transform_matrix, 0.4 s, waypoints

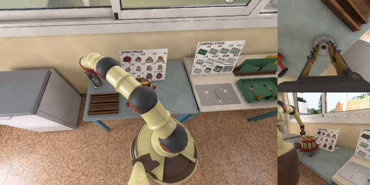R 739 313 790, 0 0 -100, -37 93 0, 37. Base. Camera 41 171 1706, 43 -18 -88, -38 -93 1
matrix: -0.929 -0.371 -0.001 0.739 -0.371 0.929 -0.001 0.313 0.002 -0.001 -1.000 0.790; gripper: 0.037
base: 0.000 0.000 0.000

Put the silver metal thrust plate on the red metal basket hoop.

matrix: -0.930 -0.369 0.000 0.734 -0.369 0.930 0.004 0.305 -0.002 0.004 -1.000 0.813; gripper: 0.000
